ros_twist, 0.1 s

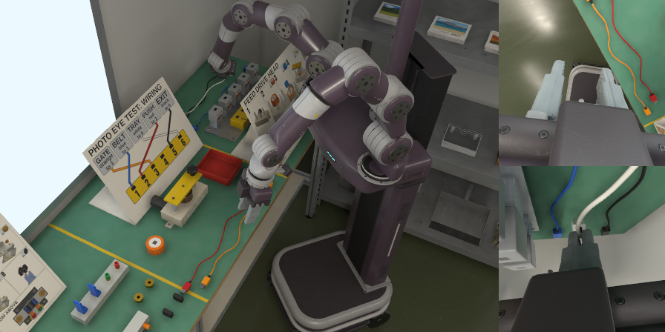R 232 -659 76, -32 -57 -76, 87 -50 1, 3. L 468 197 289, 23 0 -97, -1 -100 0, 40. Base. Camera 801 1050 1456, -25 -63 -73, -93 35 1

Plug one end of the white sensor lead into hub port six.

right_twist: {linear: {x: -0.114, y: -0.122, z: -0.031}, angular: {x: 0.01, y: -0.01, z: -0.23}}
right_gripper: {position: 0.000}
left_twist: {linear: {x: 0.000, y: 0.000, z: 0.000}, angular: {x: 0.00, y: 0.00, z: 0.00}}
left_gripper: {position: 0.040}
cmd_vel: {linear: {x: 0.000, y: 0.000}, angular: {z: 0.00}}
